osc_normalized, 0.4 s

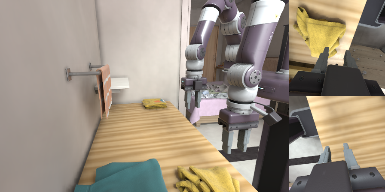R 397 -2 988, -1 0 -100, 100 1 -1, 35. L 366 232 924, -1 0 -100, -100 -1 1, 42. Base. Camera 698 608 1212, -14 -96 -26, -99 15 -3

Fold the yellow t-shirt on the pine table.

[0.000, 0.000, 0.000, 0.000, 0.000, 0.000, 0.25, -0.151, -0.086, -0.351, 0.000, 0.000, 0.000, 0.12, 0.000, 0.000, 0.000]
